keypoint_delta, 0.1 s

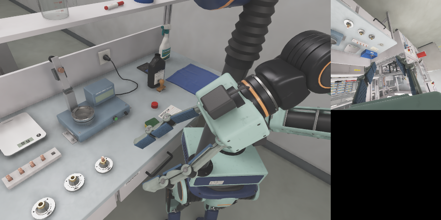R 2 290 194, -74 65 -16, 28 9 -96, 70. Camera 743, 6 67 74, 100 -9 0

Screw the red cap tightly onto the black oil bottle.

R564483501507508504525528513
